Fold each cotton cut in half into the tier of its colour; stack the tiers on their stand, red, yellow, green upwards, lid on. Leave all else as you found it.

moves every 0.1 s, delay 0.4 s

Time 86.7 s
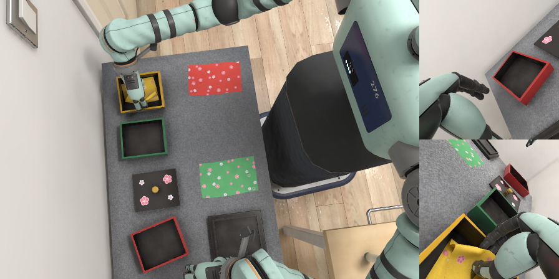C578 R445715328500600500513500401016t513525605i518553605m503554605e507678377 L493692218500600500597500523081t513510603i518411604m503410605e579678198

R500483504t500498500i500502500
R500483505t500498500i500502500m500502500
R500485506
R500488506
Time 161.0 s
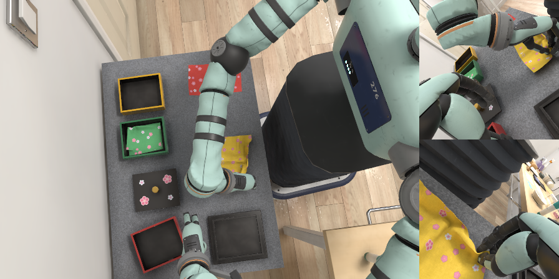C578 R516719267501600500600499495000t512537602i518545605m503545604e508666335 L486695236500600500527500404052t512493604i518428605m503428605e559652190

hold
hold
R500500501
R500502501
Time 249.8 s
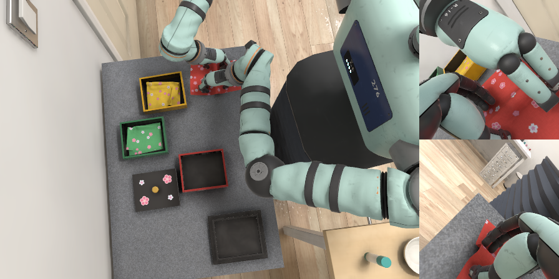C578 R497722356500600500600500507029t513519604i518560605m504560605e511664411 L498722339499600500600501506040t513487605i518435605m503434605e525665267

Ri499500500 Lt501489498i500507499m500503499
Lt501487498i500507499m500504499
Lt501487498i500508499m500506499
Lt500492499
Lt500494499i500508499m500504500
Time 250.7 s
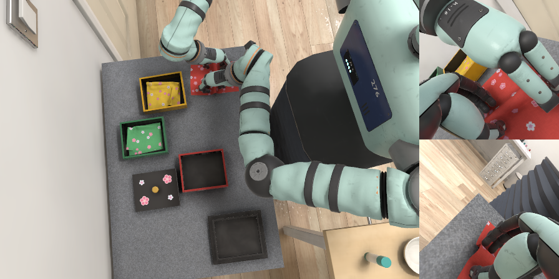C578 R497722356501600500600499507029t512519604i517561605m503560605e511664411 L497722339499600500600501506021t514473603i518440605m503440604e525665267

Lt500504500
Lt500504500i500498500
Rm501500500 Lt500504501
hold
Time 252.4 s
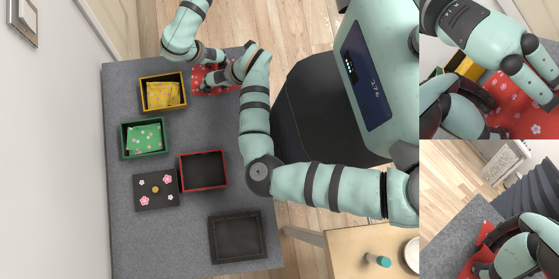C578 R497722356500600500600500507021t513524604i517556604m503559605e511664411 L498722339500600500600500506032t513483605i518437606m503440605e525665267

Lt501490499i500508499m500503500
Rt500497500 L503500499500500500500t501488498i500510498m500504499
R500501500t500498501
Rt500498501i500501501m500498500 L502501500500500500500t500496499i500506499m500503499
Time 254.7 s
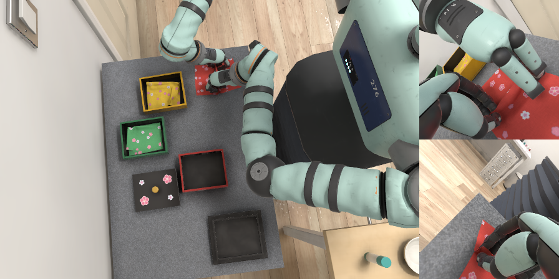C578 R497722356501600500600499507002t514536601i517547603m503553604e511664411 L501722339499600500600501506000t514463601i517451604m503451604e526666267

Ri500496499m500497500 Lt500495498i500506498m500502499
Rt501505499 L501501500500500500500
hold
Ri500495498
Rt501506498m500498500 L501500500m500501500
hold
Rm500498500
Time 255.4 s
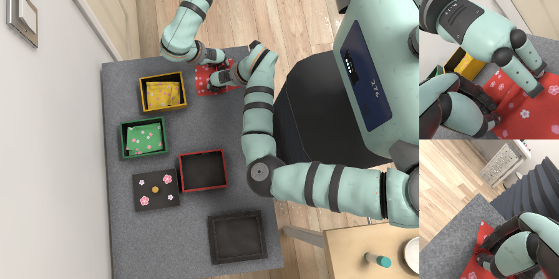C578 R497722356501600500600499507000t513536602i517547604m503551604e511664411 L501722339499600500600501507000t514463602i517452604m504454603e526666267

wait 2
R500499500i499494498 L502498500
R500497500 L502496500
R500494499m501498499 L500492500
R501491499 L500488499
R502488500t501507497 L501486499
R502486500m500499500 L502485500e493487501
R502486499 L501485500e489480501
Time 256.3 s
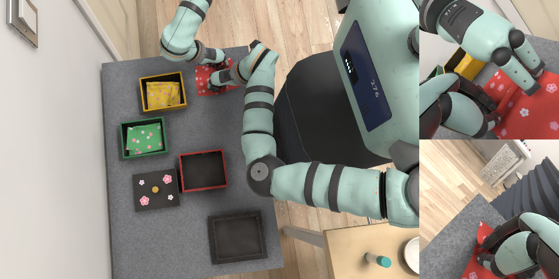C578 R497722356501600500600499507000t513536602i517547604m503549604e511664411 L501722340499600500600501506000t514463602i518452604m504454604e526666267

R502486499 L500485500500501499500e491483500
R502485499 L500485499e492484500
R502485499500501500500 L500485498e491481500
R502486499 L500484499500501500500e493484500
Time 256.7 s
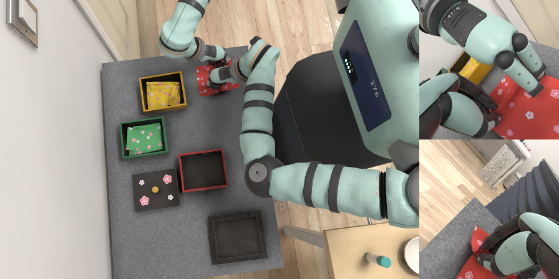C578 R497717356500600500600500507000t513536602i517547604m504549603e510661412 L501717340499600500600501506000t514463602i518452604m504454604e524663266

R502486500500501500500 L500484500e496489499
R502486500500502500500i500493498 L500485499500502500500
R502486500500502500500 L501485499500502500500
R502486499500502500500 L500485499500502500500
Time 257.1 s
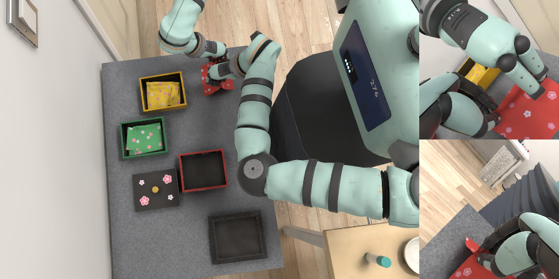C578 R498711356500600500600500506000t513536602i517547604m504548604e509657414 L500710340500600500600500505000t514463602i518452604m504454604e520655266

R502486499500502500500m500499500 L500486499500502500500
R501487500 L500487499500502500500
R501489500500502499500 L500488500
R502492500 L501491500500501500500
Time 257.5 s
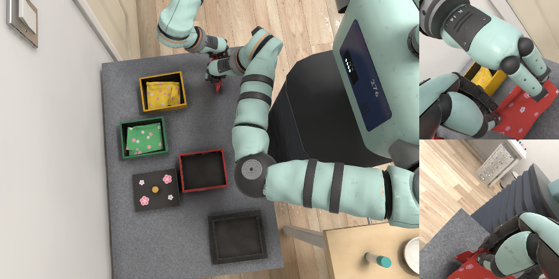C578 R498705356500600500600500503000t513536602i517546604m504548604e508652416 L500703340500600501600500503000t514463602i518452604m504454604e518650265

R502494500 L501495499
L501497499
hold
hold
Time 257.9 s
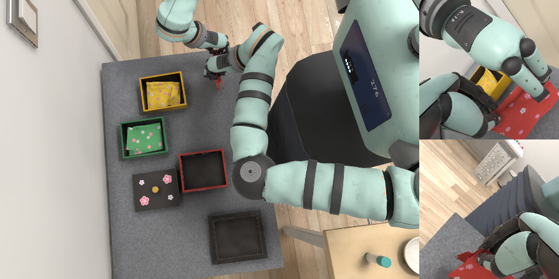C578 R498700356500600500600500500000t513536602i518546604m504548604e508649417 L499698340500600500600500500000t514463602i518452604m504454604e517648265

hold
hold
hold
R501498497500502501500 L500498497500502501500
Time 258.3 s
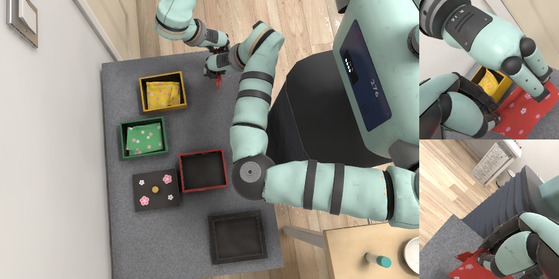C578 R498699356501600500600499500000t513536602i518546604m504548604e508648417 L499698340500600500600500500000t514463602i518452604m504454604e517647265

R501498495500503501500 L500498495500503501500
R501498492501505500500 L499497492500505500500
R501497488501508500500 L497497489500507500500
R501496486500509500500 L495497486500509500500
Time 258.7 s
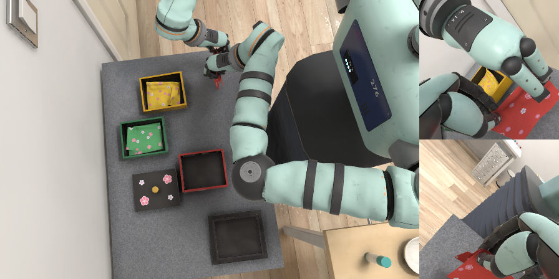C578 R498699356500600500600500499000t513536602i518546604m504548604e508649417 L499698339499600500600501498000t514463602i518452604m504454604e517647264

R501496485500510500500 L495497485500510500500
R502497484500511501500 L494497485500511500500
R502496483500511501500 L494497485500511500500
R502497484500511500500 L495497485500510500500
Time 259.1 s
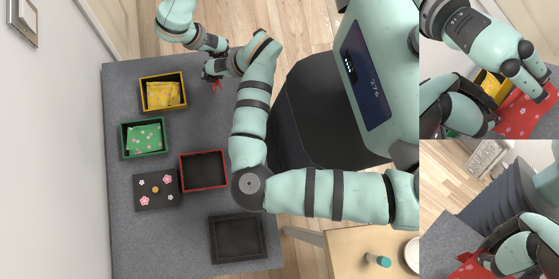C578 R498699352500600501600500490000t513536602i518546604m504548604e507649416 L498697336499600500599501490000t514463602i518452604m504454604e516647259

R502497485499511500500 L495498485500510500500
R501497485499511500500 L495498486500511500500
R501498485500511500500 L494498487500511500500
R500499485500511500500 L494498487500511500500
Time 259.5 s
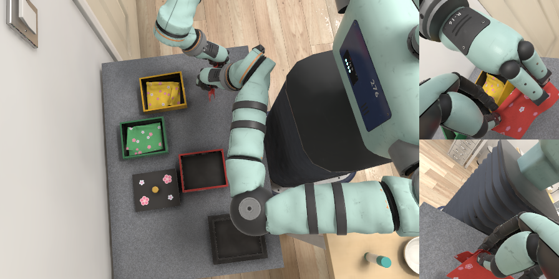C578 R499698345500600501596501474000t513536602i518546604m504548604e506651414 L495696329499600500596501474000t514463602i518452604m504454604e516647249

R499499485500511500500e500510494 L495498487500511500500
R500499486500511500500 L495499488500511500500
R501499487499511501500 L495499489500510500500
R500498488499511501500 L495498490500510500500
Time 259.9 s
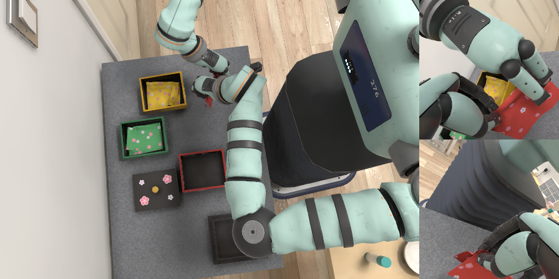C578 R498698339500600501591500458000t513536602i518546604m504548604e505653412 L492696324499600500591501458000t514463602i518452604m504454604e518646240

R500499488500510500500 L495499491500511500500
R501500487500510500500 L495499490501511500500
R500499487500511500500 L495498490501511500500
R500498488500511500500 L495498491500511500500
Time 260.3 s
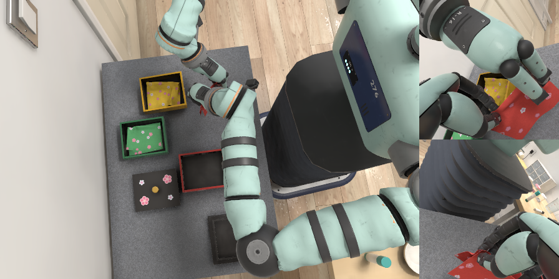C578 R498698333500600501582500443000t513536602i518546604m504548604e506656410 L489696319499600500582501443000t514463602i518452604m504454604e519645232

R500498488500511501500 L495499492500510500500
R500499488500511501500 L495499493500510500500
R500499488499511500500 L495499493500511500500
R500499488499511500500 L495499492500511500500
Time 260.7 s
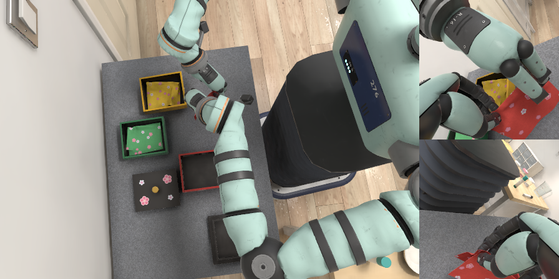C578 R497698327501600501570500428000t512536602i518546604m504548604e505658408 L486696314499600501570501428000t514463602i518452604m504454604e521643226

R500499487500511500500 L496499492500511500500
R500499486500511500500 L496499491500511500500
R500499486500511501500 L495499490500511500500
R500499485500511501500 L496500490500511500500
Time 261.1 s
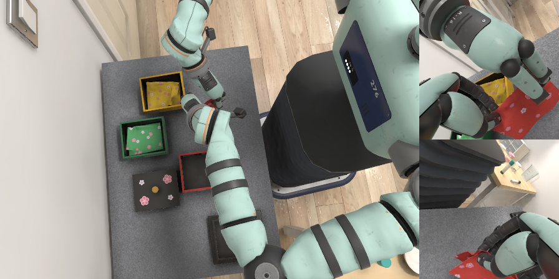C578 R497698321500600500556500417000t512536602i518546604m504548604e505660407 L483697311499600501557501418000t514463602i518452604m504454604e522641223

R500499484499510500500 L497500490500511500500
R500500484499510500500 L497500489500510500500
R499500483500511500500 L497500489500510500500
R499502481500511500500 L498503486500511500500
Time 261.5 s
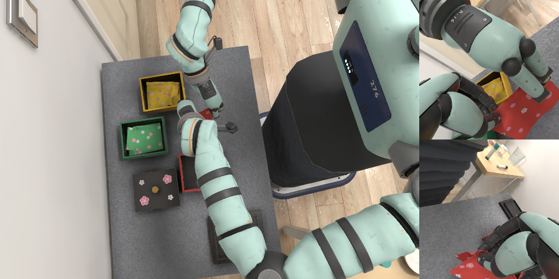C578 R496698316500600501543501410000t512536602i518546604m504548604e505661405 L481697308500600501544501410000t514463602i518452604m504454604e522640221

R500505479500511501500 L498505484500511500500
R501506479500510501500 L498506485500510500500
R502505481500508500500 L499506486500508500500
R501503487500506500500 L500504490500506500500
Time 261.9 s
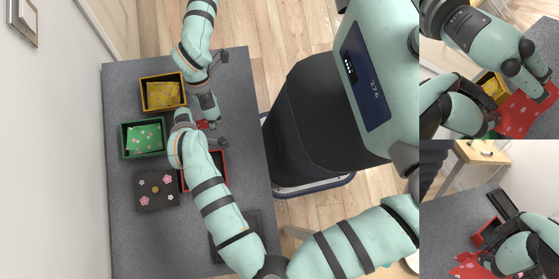C578 R495699308501600501528500404000t512537602i518546604m504548604e504663400 L479698303500600501528501404000t514463602i518452604m504454604e523641219

R500501493499504501500 L500502495
R501500497 L500500498499501500500
L501498500
hold
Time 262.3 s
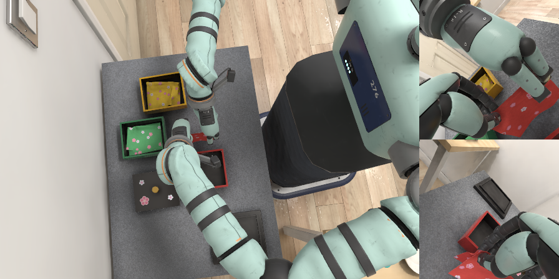C578 R495702300501600501514501401000t512537602i518546604m504548604e503666393 L478701296500600501515501401000t514463602i518452604m504454604e526645218

hold
hold
hold
hold
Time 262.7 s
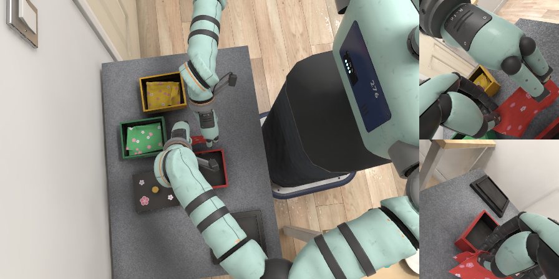C578 R495703298501600500512500401000t512537602i518546604m504548604e503668392 L478701295500600501513500401000t514463602i518452604m504454604e526645217

R501500499 L501500499
R500501498 L501502498
R500504497 L501504496
R501506495e503508493 L501506495
R502507493 L501507493
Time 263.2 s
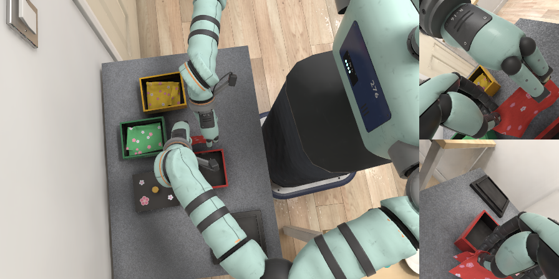C578 R495703298501600500512500401000t512537602i518546604m504548604e503668392 L478701295500600500513500401000t514463602i518452604m504454604e526645217

R502507492500499500500 L502507491
R502507491 L502507490500500501500
R502506490500500501500 L502506490
R501505490 L502505491
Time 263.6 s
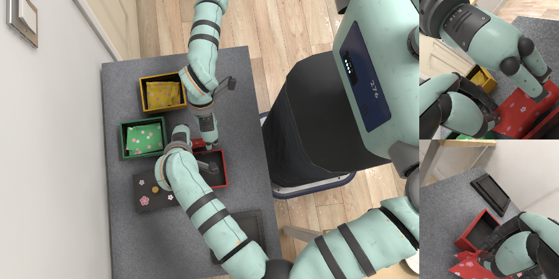C578 R495706296501600500512500401000t512537602i518546604m504548604e504670389 L478705293500600501513500401000t514463602i518452604m504454604e527647216

R501504490 L502504490
R502503490 L501503489
R502502489 L501502490e502499496
R502502489 L502502490
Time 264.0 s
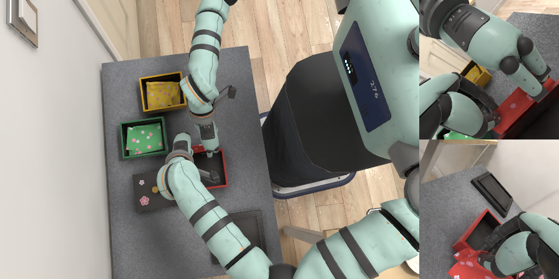C578 R495709292500600500513500401000t512537602i518546604m504548604e504672386 L479708289500600501513501401000t514463602i518452604m504454604e529649214

R502501489 L503501488
R502500488 L503500487
R503499487 L502500488
R504500488 L502500488
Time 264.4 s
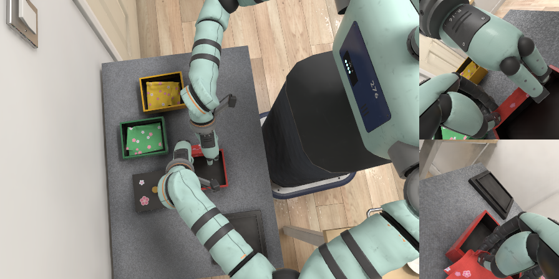C578 R495711287500600500513500401000t512537602i518546604m504548604e504673382 L479710285500600501513501401000t514463602i518452604m504454604e531650212

R503501489 L503501488
R503501489 L503501489
R503500490 L502500489
R502500489 L503500489
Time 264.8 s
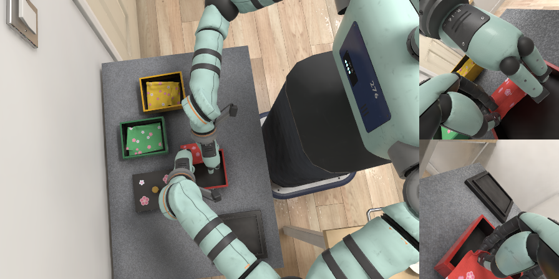C578 R496712282500600500513500401000t512537602i518546604m504548604e503674376 L479710279499600501513501401000t514463602i518452604m504454604e533650209

R502501489 L503501489
R503501490 L503501489
R502500492 L503500490
R501499495 L502500494
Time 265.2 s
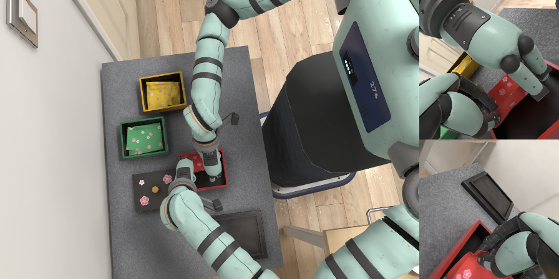C578 R497713277500600501513500401000t512537602i518546604m504548604e503674371 L480711273499600501513501401000t514463602i518452604m504454604e536650206

R501498497 L501500497
L501499499
hold
hold
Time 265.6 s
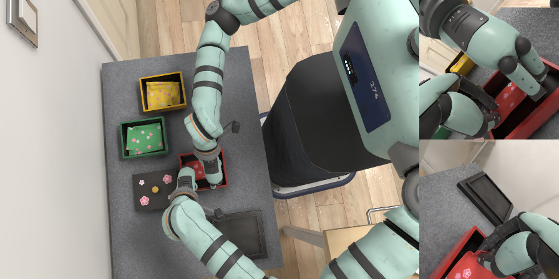C578 R497714272500600500513500401000t512537602i518546604m504548604e504675367 L481712269499600501513501401000t514463602i518452604m504454604e538650203

hold
hold
R501499502
L501498502
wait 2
R500498501
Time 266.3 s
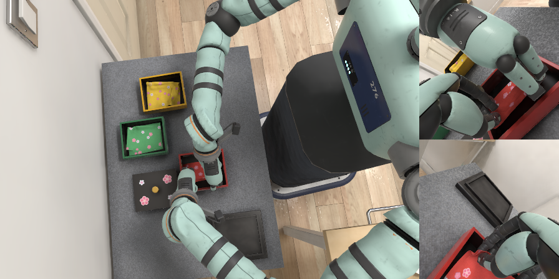C578 R497714272500600500513500401000t512537602i518546604m504548604e504675366 L481713268500600501513501401000t514463602i518452604m504454604e539651203

hold
R501499501 L501499500
L501500501
R502500502 L501502501
R502501503 L501503502
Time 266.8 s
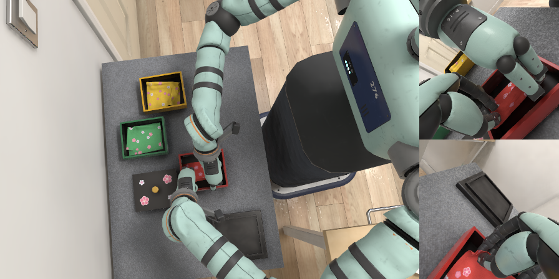C578 R497714272500600500513500401000t512537602i518546604m504548604e504675366 L481713268500600501513501401000t514463602i518452604m504454604e539650203

R502501504 L502503503
R502502504 L503503503
R502502503 L503503502
R502501503 L502503502
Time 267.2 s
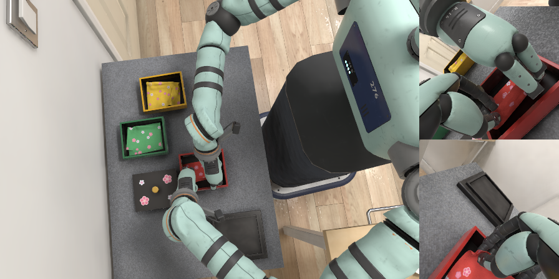C578 R497714272500600500513500401000t512537602i518546604m504548604e504675367 L481714268500600501513501401000t514463602i518452604m504454604e539651203

R502500502 L501501502
R502500502 L501499502500500499500
hold
L501499501
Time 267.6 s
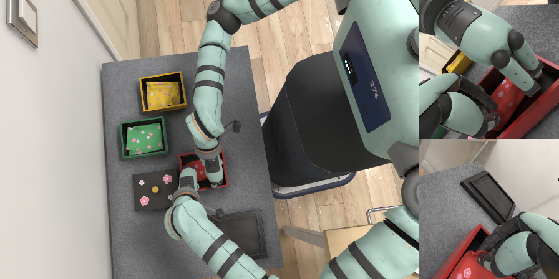C578 R498716274500600500513500401000t512537602i518546604m504548604e505676368 L482716269500600501513501401000t514463602i518452604m504454604e539653204

hold
hold
L501499502
L501499503
R501499500 L501499504
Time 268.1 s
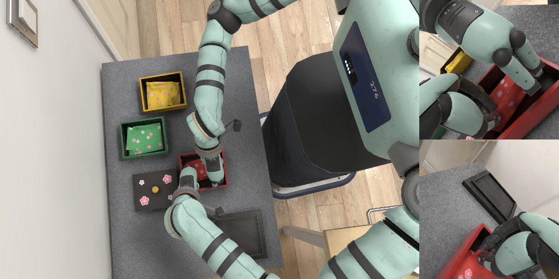C578 R498716274500600500513500401000t512537602i518546604m504548604e505676368 L482716270501600501513501401000t514463602i518452604m504454604e539653204

L501498504
hold
hold
hold
Rt502505499i500494498
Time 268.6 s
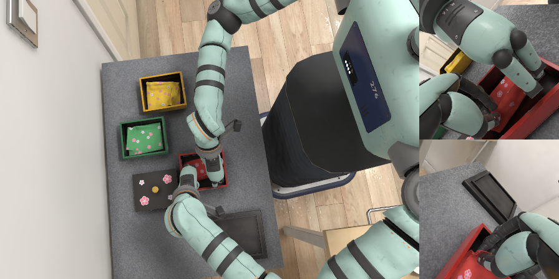C578 R498716274500600500513500401000t512537602i518546604m504548604e505676368 L482717270501600501512501401000t514463602i518452604m504454604e538653205

Rt502504499i500495498 Lt500496499
Rt501503499i500496498m500501500 L501499501t500497499i500505499
Rt501499501i499499500m500501501 Lt500502501i500502500m500498501
Rt500493502i500503501m500502501 Lt499507502i500499500m500496501
Rt500492502i500504501m500502501 Lt499509503i500497501m500495502
Rt500492501
Rt500496500 Lt500504501
hold
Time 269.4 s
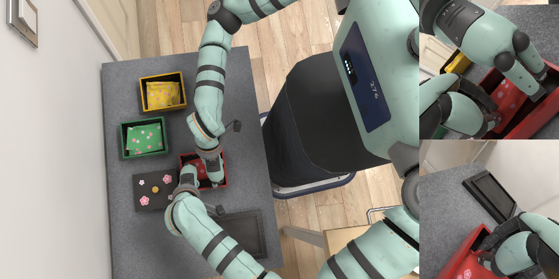C578 R498716274500600500513500401000t512536603i518547605m504549604e505676368 L482717271501600501513501401000t513464602i518452605m504454604e538653205

hold
hold
R501497501 L501497500
R500494501 L500495500
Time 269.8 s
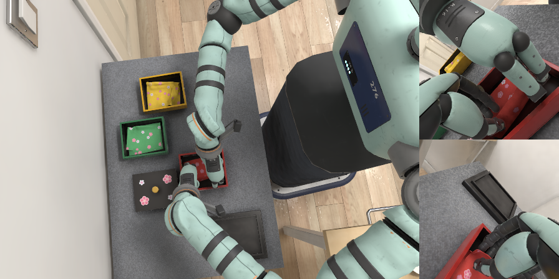C578 R498716274500600500513500401010t512528604i518550605m504550605e505676368 L482717271501600501513501401009t513472605i518450606m504449606e538653205

R500490500 L500492501
R501487501 L501490501
R502487501 L501489500
R502487501i500501500m500501500 L501489501
R501489504 L501489501
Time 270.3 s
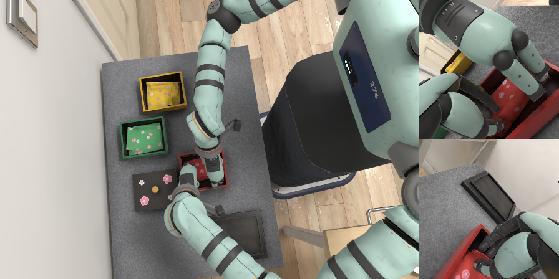C578 R498715274500600500513500401009t513528604i518550606m504550605e504676368 L482715271501600501513501401010t513472605i518450606m504449606e538653205

R500492508t500499501m500501500 L501490499t500501500i500499500m500499500
R499493512m500501500 L501491496
R498494516t500498500i500501500m500502500e501500513 L502491493t500502500i500498500m500498500
R497495517m500501500 L503492491
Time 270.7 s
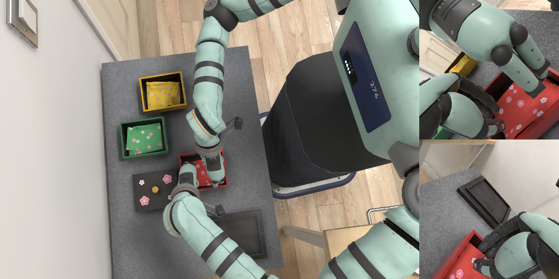C578 R499709274500600500513500401010t513528604i518551605m504551605e503673368 L482711271500600501513501401010t513472605i518450606m504449606e538650204

R495497516 L504494490
R494498513 L506497491
R492499511 L508499494
R491500510 L509498496
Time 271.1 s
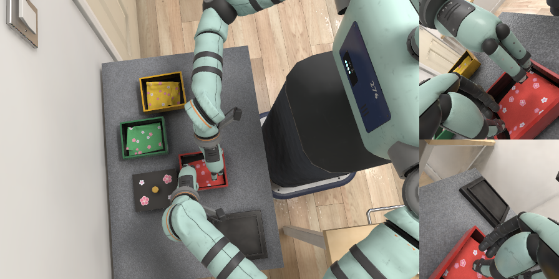C578 R497707280500600500513500401012t512527604i518552605m504552605e502672373 L482708268500600501513501401012t513473605i518448606m504448606e539648202

R490499510 L510498497
R490498509499500500500 L510498498e505496495
R491498507 L509499499500501501500
R494498504 L507499500
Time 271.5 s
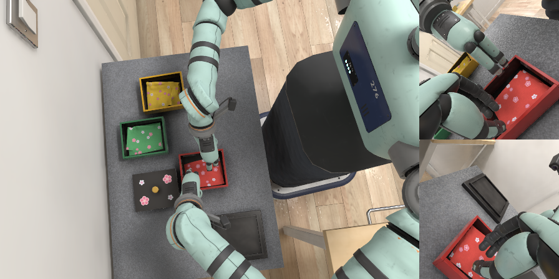C578 R494707285500600500513500401014t512526604i518552606m504552605e502672379 L485707265500600501513501401014t512474605i518447606m504447606e542647199

R497498502 L505499500500500500500
R498499501
R500499501
L501498501
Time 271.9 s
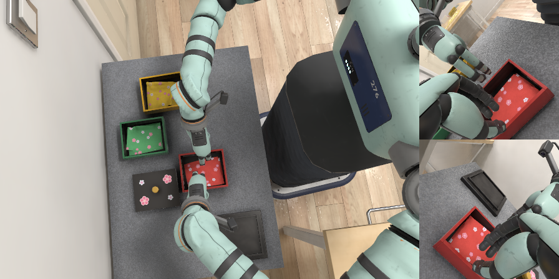C578 R490707288500600499513499401014t512526604i518552606m504552605e502671382 L488707264499600501512501401014t512474605i518447606m504447606e544646196

hold
hold
R500500500 L501500500
R500501500 L502501500
R500502500 L502502501
